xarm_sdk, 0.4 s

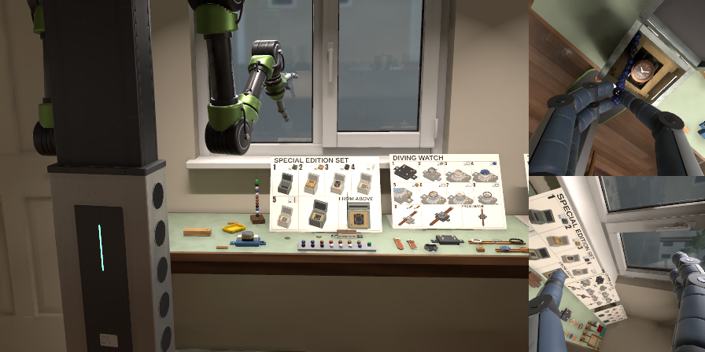R 563 -316 518, 91 -18 -36, 35 -7 93, 126, tips 0 -75 146, 12 74 147, -12 74 147. L 406 191 149, -1 3 -100, 71 -70 -3, 5, tips 0 11 146, 12 -12 146, -12 -10 147. Base. Camera -1291 -650 656, 95 22 -21, 22 -98 -2
right.set_servo_cartesian([562.9, -315.8, 517.6, 111.2, -0.2, 78.6])
right.set_gripper_position(850)
right.move_thumb(0.0, -74.9, 145.6)
right.move_index(11.5, 73.7, 146.7)
right.move_middle(-11.5, 73.7, 146.7)
left.set_servo_cartesian([406.4, 190.8, 149.4, -178.3, -0.6, 45.6])
left.set_gripper_position(34)
left.move_thumb(0.0, 10.7, 145.6)
left.move_index(11.5, -12.4, 146.4)
left.move_middle(-11.5, -10.4, 146.5)
base.move(0.0, 0.0, 0.0)

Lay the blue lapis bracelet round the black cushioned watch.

right.set_servo_cartesian([563.1, -315.8, 517.5, 111.2, -0.2, 78.6])
right.move_thumb(0.0, -74.8, 145.6)
right.move_index(11.5, 73.6, 146.8)
right.move_middle(-11.5, 73.6, 146.7)
left.set_servo_cartesian([416.1, 191.3, 186.1, -175.3, -2.2, 20.6])
left.set_gripper_position(0)
left.move_thumb(0.0, 8.4, 144.9)
left.move_index(11.5, -11.0, 145.9)
left.move_middle(-11.5, -7.1, 144.8)
base.move(-0.1, 0.0, 0.0)
